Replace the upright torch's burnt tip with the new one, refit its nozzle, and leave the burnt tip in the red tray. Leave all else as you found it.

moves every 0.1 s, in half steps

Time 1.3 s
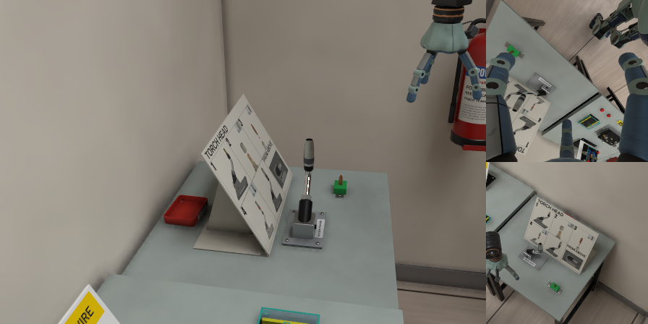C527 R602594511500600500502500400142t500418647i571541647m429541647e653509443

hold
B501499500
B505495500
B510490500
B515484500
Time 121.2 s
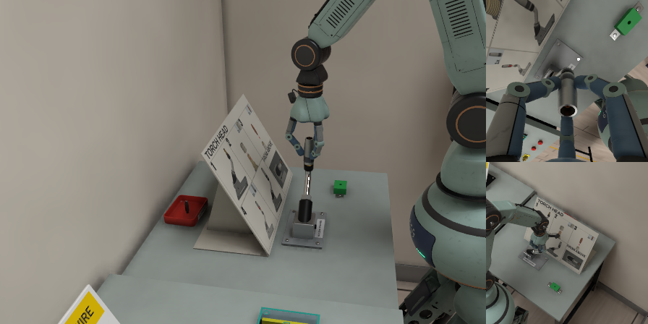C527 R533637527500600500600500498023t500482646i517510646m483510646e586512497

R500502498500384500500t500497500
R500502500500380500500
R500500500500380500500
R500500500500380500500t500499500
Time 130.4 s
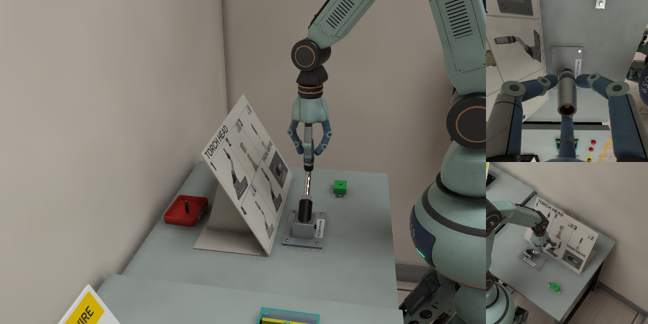C527 R533637527500600500575500434031t500476646i520511646m480512647e586512497

R500500500500504500500t500505500i496498500m504497500
R500500500500506500500
R500500500500506500500t500505500m504497500
R502500500500514500500i496498500m505497500
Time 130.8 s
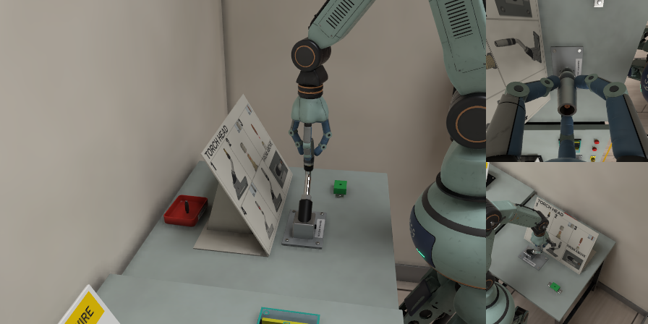C527 R533637527500600500572500431024t500481647i517510647m483510647e586512497

R500500500500554500500t500499500i501500500m505497500
R500500500500596500500t500503499i498499499m503498499
R500500500500616500500t500508497i492496496m508495495
R500500502500620500500t500513495i485493493m512492492
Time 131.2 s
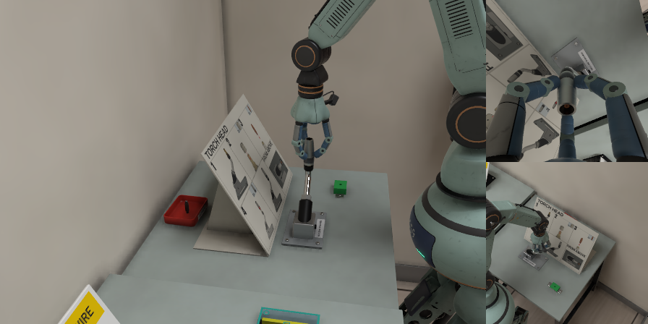C527 R533637527500600500510500401021t500481647i517509646m485509647e586512497

R500500500500620500500t500513494i484492492m514490491
R500500500500620500500
R500500500500620500500
R500500500500620500500i486492493
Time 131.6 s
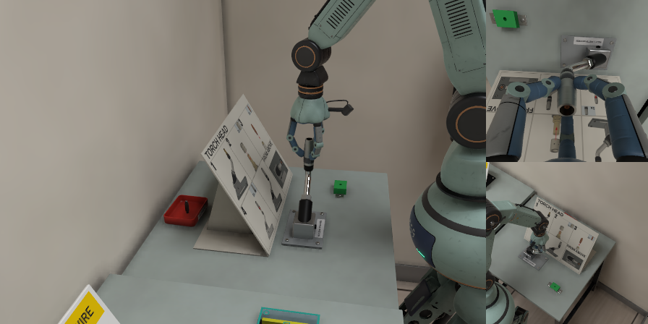C527 R533638527500600500428500431020t500482646i516509646m485509646e586512497

R500500500500620500500
R500500500500618500500
R500500500498618500500
R500500498498618500500
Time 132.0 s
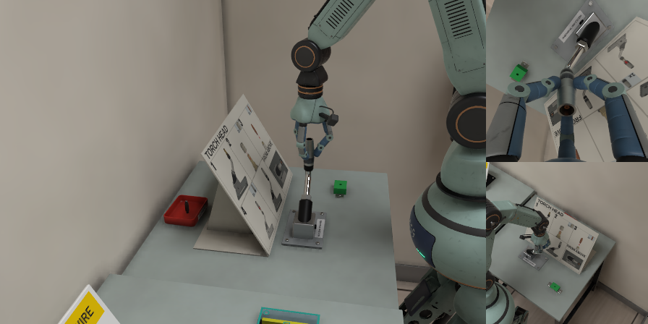C527 R533638527500600500401500512020t500482646i516509646m485509646e586512497

R500500498500620500500
R500500500500620500500
R500500500500620500500
R500500500500620500500
